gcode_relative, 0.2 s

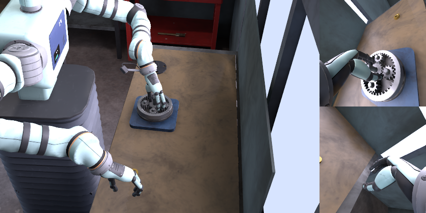R 363 -474 992, 0 0 -100, 99 -11 0, 41, tips 13 12 104, 20 66 105, 5 66 106. L 415 -38 921, 0 -1 -100, -65 76 -1, 40, tips 14 -19 106, 19 -71 108, 5 -73 106. Camera 483 -1050 1822, -4 74 -67, 100 5 0

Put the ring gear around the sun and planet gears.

T1 G91 G1 X1.6 Y-1.3 Z-1.0 A0.0 B0.0 C0.0 S41.1
T2 G91 G1 X1.6 Y-1.0 Z-0.7 A0.0 B0.0 C0.0 S71.4
T2 M100 (thumb) 0.4 9.9 -2.4
T2 M100 (index) 0.5 -4.1 -0.8
T2 M100 (middle) -0.5 -6.3 -0.5
